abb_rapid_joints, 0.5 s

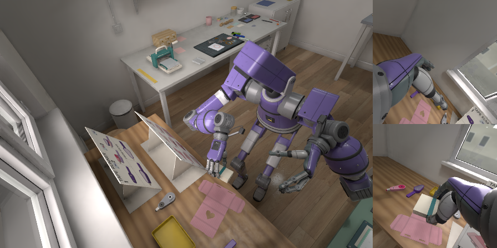R joints 86 27 -45 131 32 -96 66, 504 -7 197, 20 32 -93, 97 9 23, 49, tips 14 10 124, 21 74 125, 4 75 125, -13 76 121. L joints 85 52 -5 139 54 -94 121, 494 195 410, 62 -72 -31, -74 -67 9, 96, tips 15 12 123, 21 -106 124, 4 -106 125, -13 -107 122. Torso joints 344. Base. Camera 906 243 1001, -47 -50 -73, -66 74 -9
T_ROB_R: MoveAbsJ [85.9,27.5,-45.2,130.6,32.3,-95.8,66.0], vmax, fine, tool0;
T_ROB_R: g_MoveTo 49.5;
T_ROB_R: Set_thumb [14.1,10.3,124.3];
T_ROB_R: Set_index [20.8,74.3,125.3];
T_ROB_R: Set_middle [3.9,75.1,124.9];
T_ROB_R: Set_ring [-12.7,75.9,121.2];
T_ROB_L: MoveAbsJ [85.5,51.7,-5.2,139.4,54.0,-94.3,120.8], vmax, fine, tool0;
T_ROB_L: g_MoveTo 96.0;
T_ROB_L: Set_thumb [15.0,12.0,123.1];
T_ROB_L: Set_index [21.1,-105.6,124.2];
T_ROB_L: Set_middle [4.0,-106.2,125.3];
T_ROB_L: Set_ring [-12.6,-106.9,121.5];
Set_torso [344.1];
Set_base [0.0,0.0,0.0];

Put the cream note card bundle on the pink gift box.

T_ROB_R: MoveAbsJ [85.9,27.5,-45.2,130.7,32.3,-95.8,66.0], vmax, fine, tool0;
T_ROB_R: g_MoveTo 34.5;
T_ROB_R: Set_thumb [15.1,36.3,120.3];
T_ROB_R: Set_index [20.2,59.1,122.2];
T_ROB_R: Set_middle [4.2,67.0,123.0];
T_ROB_R: Set_ring [-12.5,73.7,120.8];
T_ROB_L: MoveAbsJ [85.4,51.7,-5.1,139.5,54.1,-94.3,120.8], vmax, fine, tool0;
Set_base [9.4,48.0,0.1];
